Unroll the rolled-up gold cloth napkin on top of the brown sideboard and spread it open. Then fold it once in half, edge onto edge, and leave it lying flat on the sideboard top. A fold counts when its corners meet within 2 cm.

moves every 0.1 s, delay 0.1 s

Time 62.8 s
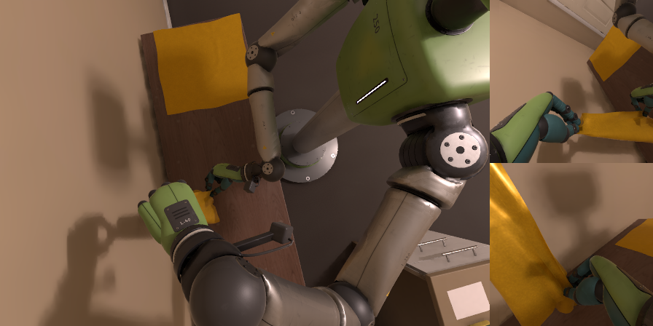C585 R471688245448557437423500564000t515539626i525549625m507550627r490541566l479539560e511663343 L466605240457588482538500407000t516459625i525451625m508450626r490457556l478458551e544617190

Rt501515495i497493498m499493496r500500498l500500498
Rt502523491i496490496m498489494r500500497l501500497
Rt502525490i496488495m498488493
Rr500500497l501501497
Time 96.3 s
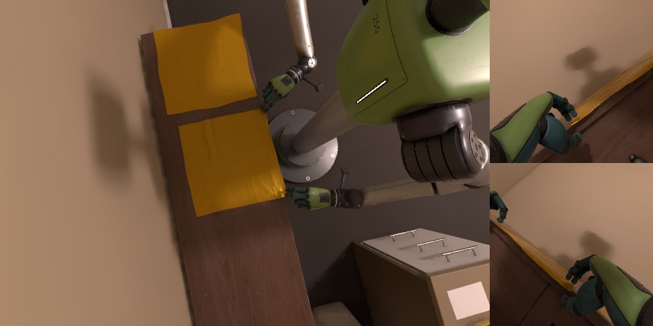C585 R520722325442562447454421459029t515525624i524570625m506569625r490540566l478539559e537667431 L539720243422562504562578498030t515475624i524431626m506431625r490460566l478461559e661666255

R492501495 L491501499
R495502497 L495501500
R498505499
hold
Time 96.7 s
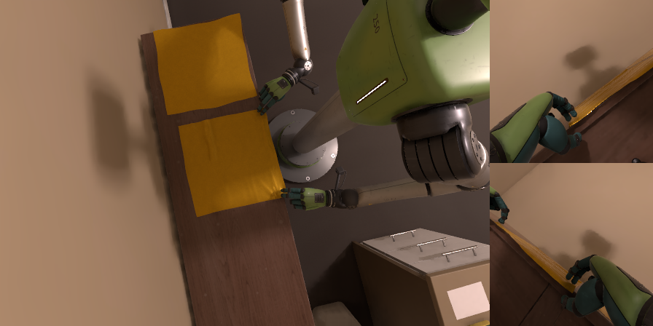C585 R517723323442562447454421458029t515525624i524570625m506569625r490540566l478539559e536668429 L536720243422562504562578497030t515475624i524431626m506431625r490460566l478461559e659668254

hold
hold
R500501500
hold
hold
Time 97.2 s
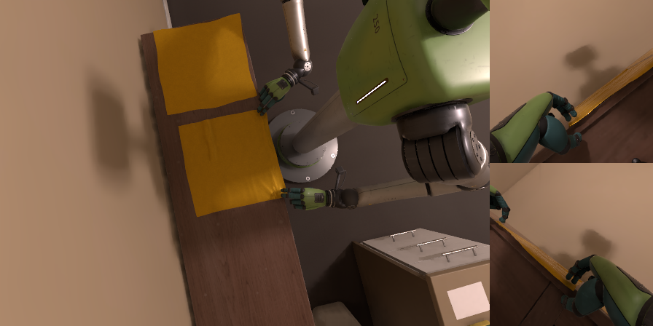C585 R517723323442562447454421459029t515525624i524570625m506569625r490540566l478539559e536668429 L536720243422562504562578497030t515475624i524431626m506431625r490460566l478461559e659668254

R500501500
hold
R500501500
R500501500
hold
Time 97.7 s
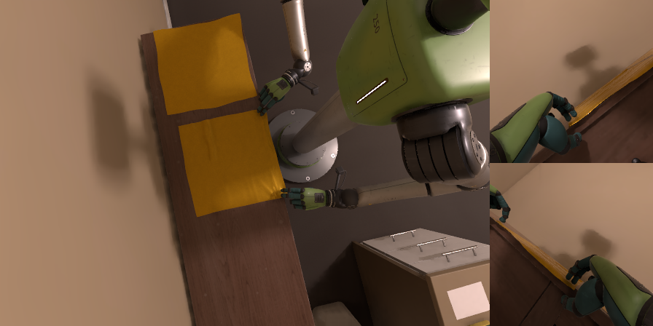C585 R517724323442562447454421459029t515525624i524570625m506569625r490540566l478539559e536669429 L536720243422562504562578498030t515475624i524431626m506431625r490460566l478461559e659668254

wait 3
R500501500
hold
R500501500
hold
hold
Ri500499501
hold
Ri499498500
R500501500
R501501500m500499500
R502501501
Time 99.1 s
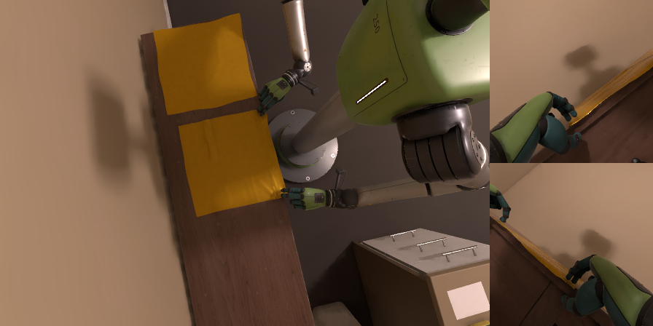C585 R518724323441562447454421459030t515525624i523570626m506570625r490540566l478539559e536669429 L536720243422562504562578497030t515475624i524431626m506431625r490460566l478461559e659668254

R504501501
R505501501m500498499
R504500501i500497499
hold
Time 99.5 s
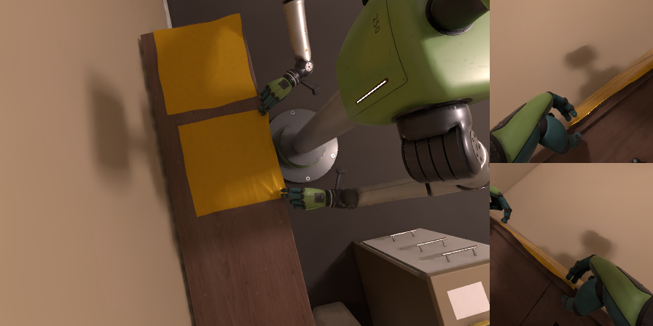C585 R519724323441562447454421459029t515525624i523570626m506570625r490540566l478539559e537669429 L536720243422562504562578497030t515475624i524431626m506431625r490460566l478461559e659668254

R501501500
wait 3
R501498499i501498500 L499500501
R501495499t500501500i500497500m500497500 L499500502t500498500i500502500m500502500
R499494499t500504499i500499500m500499500 Lt500495499i500503499l501500500
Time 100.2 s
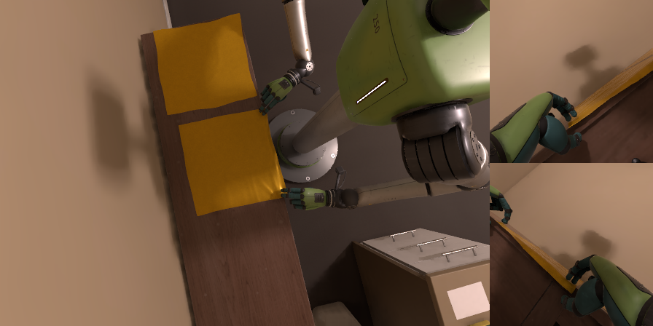C585 R520723323442562447454421459028t515525624i524568625m506569625r490540566l478539559e537669430 L536720243422562504562578498030t515475624i524431626m506431625r490460566l478461559e659668255

R498494498t500502500i500499500 Lt500499500i500502500
R498496498t500503500i500499500m500499500
R499498499t501508498i499496499m500496499r500500498l501501498
Rt500501500i499500500m500500501r499500500l501500500
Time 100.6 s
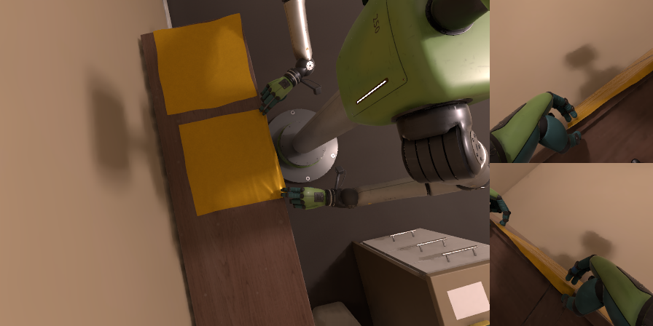C585 R519721323442562448454422458023t515528624i524566625m506567625r490540566l478539559e536668430 L536720244422562504562578497026t515474624i524433626m506433625r490460566l479460559e659668255

Rt500506498i500497499m500498499r500500499l500500499
Rt499496501i501501501m500500501r500500501l500500501
Rt500502500i501500500m500498500
Rt500503500i500499500m500498500r500500499l500500499 Lt500498500i500503500m500502500
R502500501t500502500i499500500m500499500l500500499 Lt500496500i500506500m500504500
R503502502t500495500i500503500m500503500r500501500l501500500 Lt500495500m500504500
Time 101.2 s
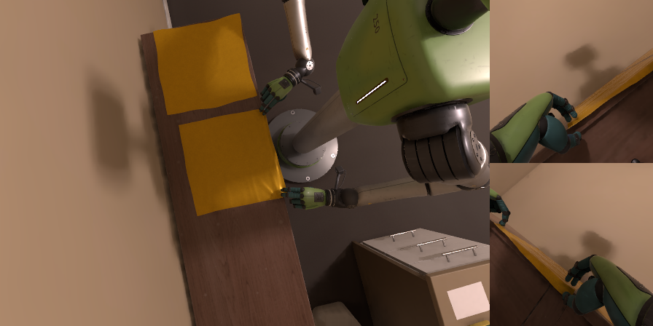C585 R519721323442562447454421459015t516533623i524564625m506564625r490540565l479539559e537668430 L536720244422562504562578498024t515473624i524434626m506434625r490460566l479460559e659668255

R502505502t499491501i500505500m500505500r500500501l500500501 Lt500495500i500506500m500504500
R500506501m500505500 Lt500496500i500506500m500504500
R499505500l500500501 Lt500496500i500506500m500505500
R498503500t500498500 Lt500496500i500506500m500505500
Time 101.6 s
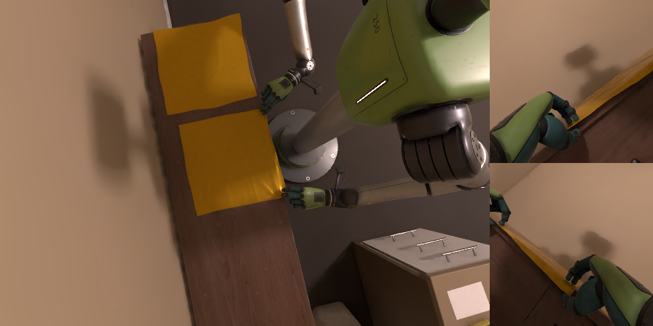C585 R520723323442562447454421459028t515526624i523569625m506569625r490540566l478539559e537669429 L536720244422562504562578497012t515467624i524442626m506439625r490460566l479460559e659668255

R499502500 Lt500496500i500506500m500505500
Lt500496500i500507499m500505500
Lt500495500i499507498m500505500
Lt500495500m500505500
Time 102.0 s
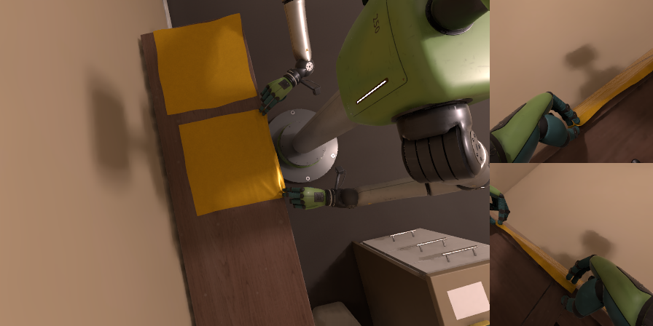C585 R519724323442562447454421459030t515524624i523569625m506569625r490540566l479539560e537669429 L536720244422562504562578497000t515462625i524451625m506445626r490460566l479460559e659668255

Lt500495500m500506499
Lt500493500m500502499
Lt500493500
Lt501492499
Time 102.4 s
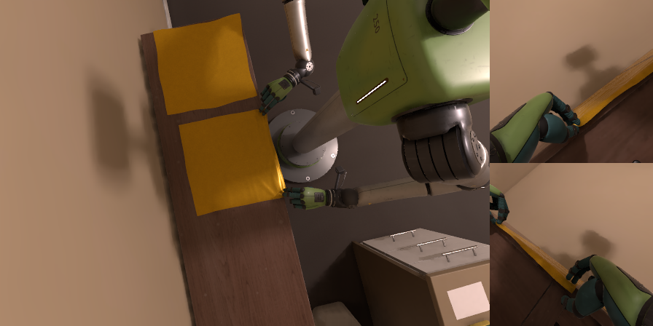C585 R519724323442562447454421459030t515524624i523569625m506570625r490540566l479539560e537669429 L536720244422562504562578497000t514459626i524450625m507445626r490460566l479460559e659668255

R500501500 Lt502491497i499504499m499508498
Lt502484494i497508497m499512496r500500497l500500498
R500501500 Lt503479492i496511496m499514495
Ri500500501 Lt503478492m499513494r500500497l501500497
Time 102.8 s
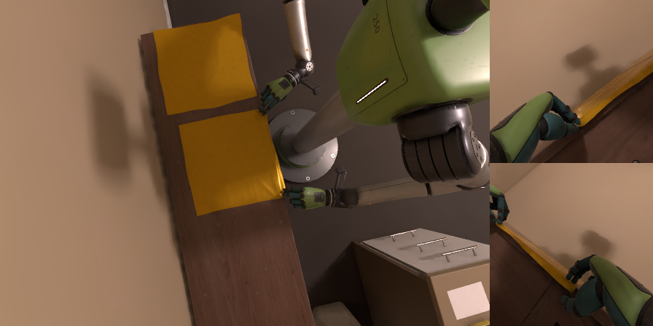C585 R519724323442562447454421459030t515524624i523569625m506570625r490540566l479539560e537669429 L536720244422562504562578497000t514458625i524450626m507447627r490460564l479460558e659668255

Lr500500497
Lr500500497l501500498
Li497511496m497513494r500500497l500500498
Rm500499500 Lr500500497l500500498
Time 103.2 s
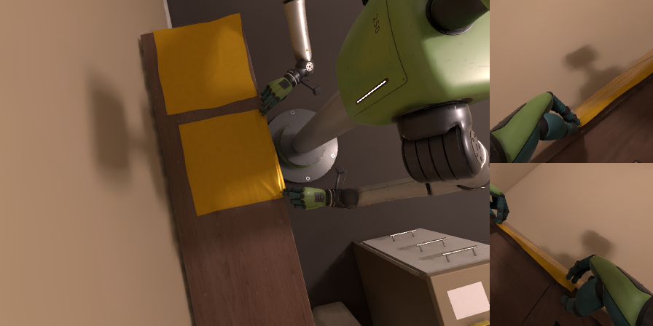C585 R519724323442562447454421459031t515524624i524570626m506570625r490540566l479539560e537669429 L536720244422562504562578497000t514458626i524450626m508447627r490460561l479460555e659668255

Ri500498499 Ll500500498
Lr500499498l500499498
R498501499m500498500 Lt503478492l500499498
R496501499i500498500 Lr499499498
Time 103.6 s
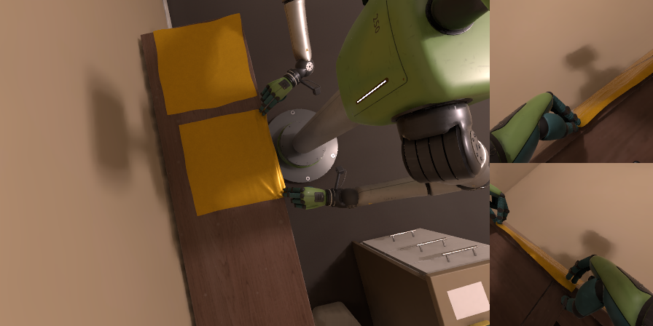C585 R519724323442562447454421459030t515524624i524570625m506570625r490540566l479539560e537669429 L536719244422562504562579497000t514457625i525451625m506447627r491459558l479460552e659668255

R495501499 Lr499499499l500499499
R496501499
R497501500i500498500 Lr500498499
hold
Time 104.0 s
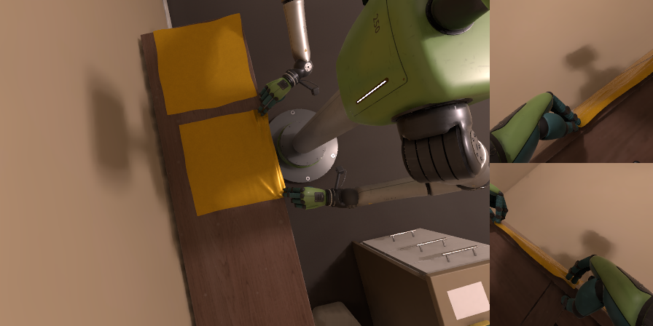C585 R518724323442562447454421459030t515524624i524569626m506569625r490540566l479539560e536669429 L536720244422562504562579497000t514457625i525451625m506447627r490459557l478459551e659668255

R499501500
hold
Rt500502500i500496499m500497500
R499499499503500497500t501503500i499497500m500498500
R499497499506500494500t501507499i499495499m500496499r500500498l500500498
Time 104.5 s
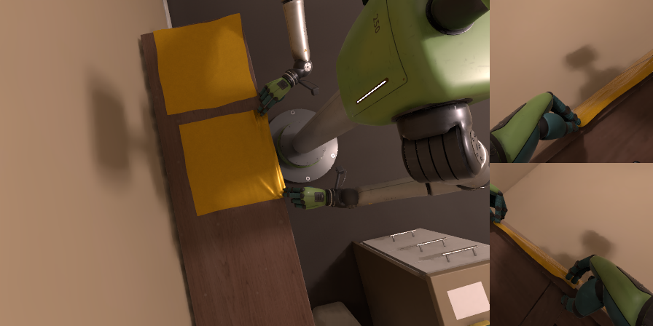C585 R518724323443563448453423457027t515526624i524568625m507569625r490540566l479539560e536668430 L536720244422562504562579497000t514457625i525451625m506447627r490457556l478459551e659668255

R498496498508500491500t501508499i499494499m500495499r500500497
R497495498509500489500t501508498i499494498m500495498r500500497l501500497
R497495498510500489500t500507499i500494499m499495499r500500497l501501497
R498496498510500490500t499499502i500497501m500497501r500500503l500500502
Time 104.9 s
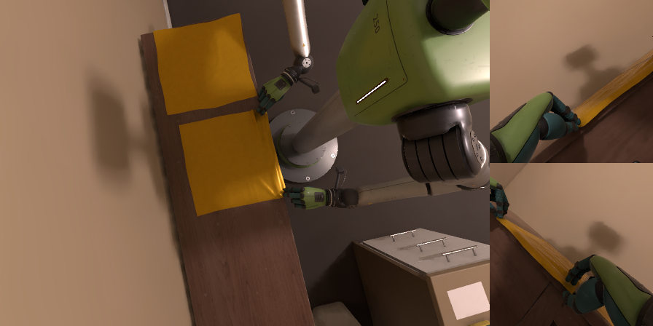C585 R517722323453577458442437448014t516535623i523564624m506565624r490540562l479539556e535665432 L536719244422562504562579497000t514457625i525451625m506447627r490457556l478459551e659668255

R499499498506500494500t499493502m500497501
Rt499500500m500499500
R500503500t500508498i500496499m500495499r500501499l500500499
Rt501510497r500500497l501500497
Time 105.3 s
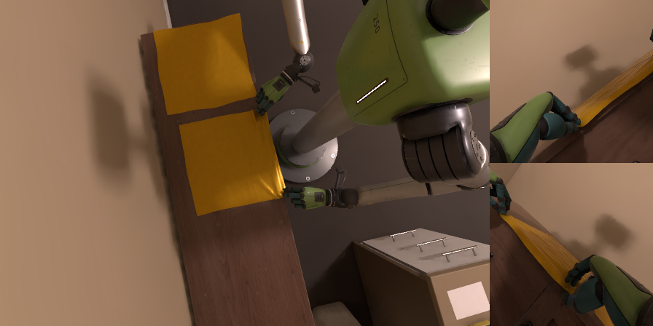C585 R517722322457582462439442445014t515534624i523562626m506564625r490540566l478539559e534664432 L536720244422562504562579497000t514457625i525451625m506447627r490457556l478459551e659668255

Rt500506499i500497499m500496499
Rt500504499r500500497l501500498
R500500500500500500500l500501498
R500501500m500496499r500501498
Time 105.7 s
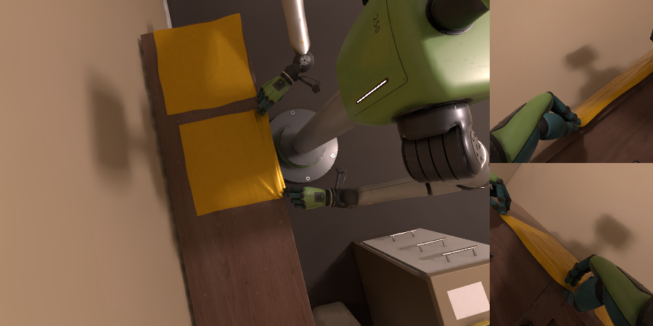C585 R517721322457582461439442445010t516537623i524561625m506562625r490540562l479540556e534663432 L536720244422562504562579497000t514457625i525451625m506447627r490457556l478459551e659668255

R500502501
R500501501i500498499
R501500501
R501499501
R501499501
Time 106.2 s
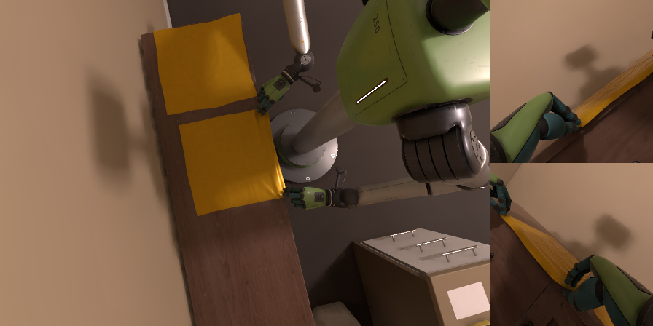C585 R518721323457582461439442445006t516539623i524559624m507560625r490541561l479540555e534663433 L536719244422562504562579497000t514457625i525451626m506447627r490457556l478459551e659668255

R501499500t500502499i499499500m500498499
Rt500502500r500501498l500500498
hold
Rr500501497l500501498
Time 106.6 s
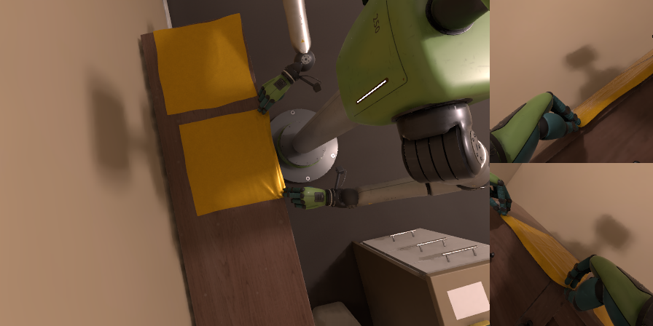C585 R518721323457582462439442445003t516541623i523558624m507559624r490542558l478541553e534663433 L536719244422562504562579497000t514457625i525451626m506447627r490457556l478459551e659668255

Ri500499500m500499500
Rt500501500r499501498l500501499
Rm500499500
Ri500499500m500499500
hold
hold
Rt500501500m500499500
hold
hold
Rt500502499i500499500m499498500r500500501
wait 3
R499499500l501499501 L500501499
R499497500r500499501 L500500499
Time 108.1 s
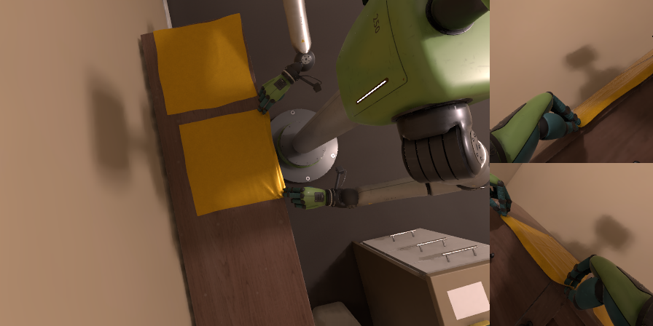C585 R518721323457582461439442445000t516542622i523556624m506557624r490543558l478541552e534663433 L536719244422562504562579497000t514457625i525451626m506447627r490457556l478459551e659668255

R500495500 L500498500m500513494
R500494500 L500496500
R500493500i500499500r500501499 L500495500
R500494500l500501499 L500495500t502477492
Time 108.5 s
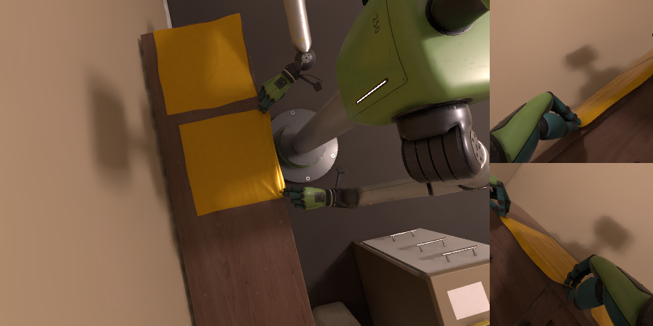C585 R518718323457582461439442445000t516542622i523556624m506556624r490542559l479540553e534662434 L536718244422562504562578497000t515457626i525451625m509449627r490457556l478459551e660667254

R500496500r500501498
Rt500502500
Lm496513493
hold
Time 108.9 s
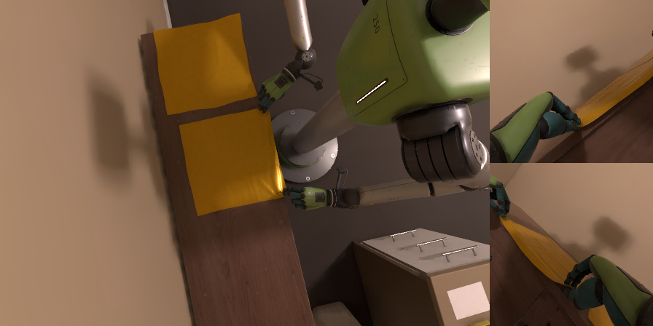C585 R518717323457582461439442445000t516542623i523556625m506556624r490543557l478541552e534662434 L536717244422562504562578497000t515457625i526450626m508448627r490457556l478459551e660667254

Ri500498499m500499499
Rt500502499
hold
hold
Ri500498500
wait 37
R497495499501500498500 L497495499500500499500
R495489499501500497500 L494489498501500497500
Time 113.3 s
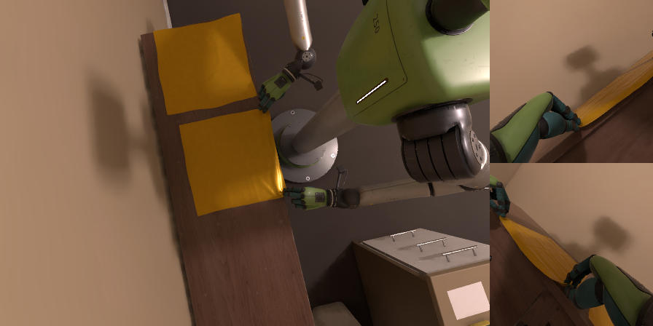C585 R517716323459583462438444445000t516543622i524555625m506555623r490543557l478541552e534661434 L535716243423563504563577498000t515457625i525450626m508448627r490457556l478459551e660666253

R492482498501501497500 L491482498501500495500
R489477497501501496500e488488501 L488476498501499494500
R486472496502502494500e484484500 L485471496502499492500
R483468496502502493500e482483499 L481467495502500491500
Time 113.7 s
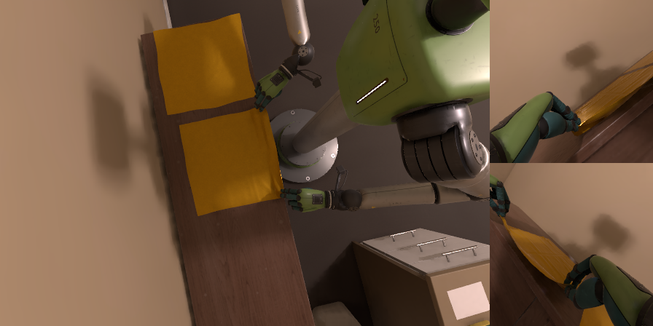C585 R513707322463586464434449445000t516543622i524555625m506555623r490543557l478541552e529656435 L531707242429570505570571500000t515457625i525450626m508448627r490457556l478459551e661663243

R480468495502502493500 L478467495502500490500
R476470494503502493500 L475469495502499490500
R474473493503502493500 L472472494502499490500
R471475493502502493500 L469474493502499490500
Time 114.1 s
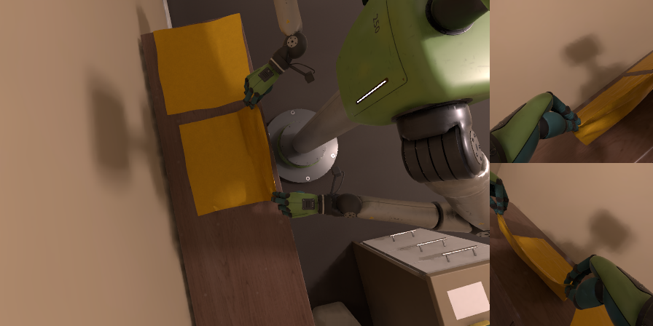C585 R503694320471591469428458445000t516543622i524555625m506555623r490543557l478541552e521648433 L520694240441580507580559502000t515457625i526450626m508448627r490457556l478459551e651659218

R468479493502502492500e477474492 L467477493502499490500
R467482493502502492500 L466481493502500490500
R465485492502502493500t500502499m500499500 L464484492502500490500
R464490492503502493500t500501500r500500499l500500499 L463488491502499490500
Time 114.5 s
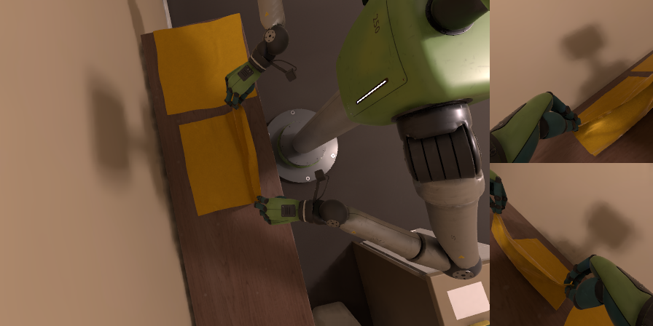C585 R489686317481594472422469446000t516543622i524555625m506555623r490543557l478541552e512638429 L506686237454588510589546503000t515456625i526450626m508448627r490457556l478459551e626655195

R463494491503502492500e482481486 L462493491502499490500
R462497491502502492500t500502499e483482485 L461497490502499490500e445492479
R463502492502502493500t501504499i499497499m500498500 L462501490502499490500e451502491
R464506492502502493500t501506498 L462504491502500490500e454510499
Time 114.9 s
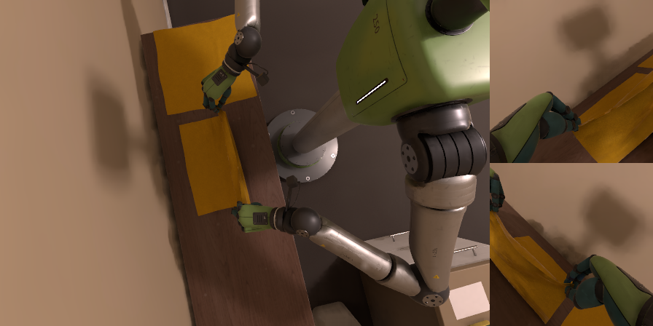C585 R473685313492597476417480447000t515543622i523555625m506554624r490543556l478541551e504631423 L490685234469594512595531506000t515456625i526450626m508448627r490457556l478459551e603652186

R464511492502502493500t501508497i499496498m500497499 L462509491502500490500
R465515493502502493500t501510497i499494498m500496498 L464513491502500490500
R468518493502502493500t501511496m500495498 L467517493502500490500
R469521493503503493500i499493498 L468520493502500490500
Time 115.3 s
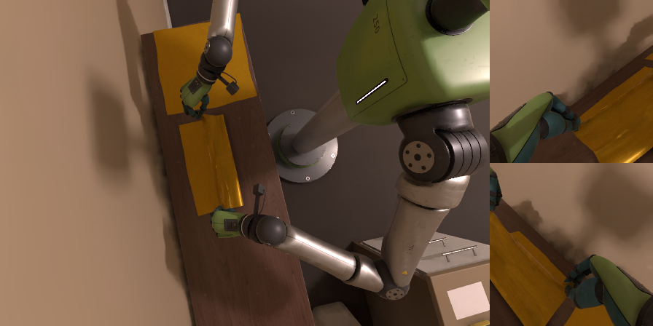C585 R458692310502598480414492449000t516544622i523556625m506554624r490543556l478541551e499630414 L475691230484598514599515506000t515456625i526450626m508448627r490457556l478459551e584659189

R471524494503503493500t501511496 L470523494503500489500
R474526495502502493500i498492497e490502476 L473526494503499489500
R476529495502502494500m500495497 L475529495502499491500
R478529496502501495500m500494497 L478529496501500493500
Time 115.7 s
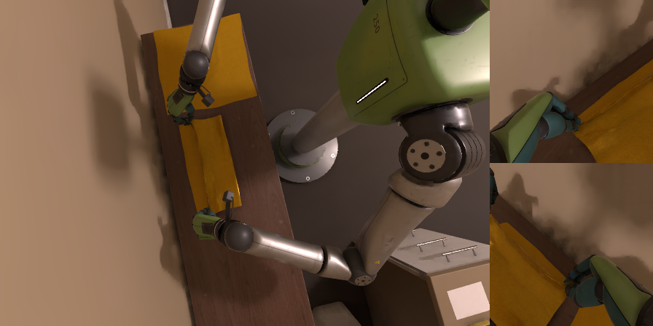C585 R446704308513598483412503452000t515544623i523555625m506554624r490543556l478541551e494631404 L463703228501598518600498507000t515456625i526450626m508448628r490457556l478459551e568664196

R484527497i499492497 L483526497
R489524499 L487523497
R493518499500501501500t501512495 L492518498
R495512499t501509496i498493497m499495498r500501499 L495512499
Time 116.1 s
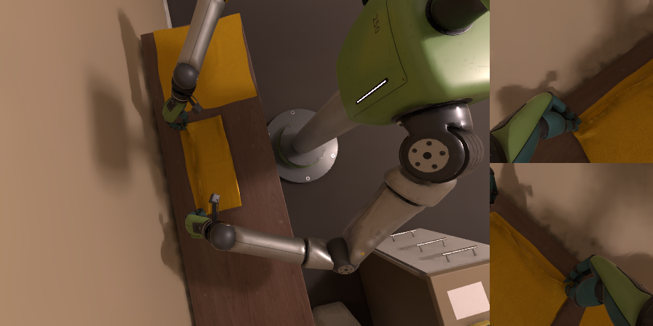C585 R441714307515598484412506453000t516544623i524555625m506553624r490543556l478541551e494636397 L457713227504598518600495506000t515456625i526450626m508448628r490457556l478459551e563667201

R497506499t500504498i499496498m500498499
Rt500502499i499496499 L500501500
L500500500
Rr500500501
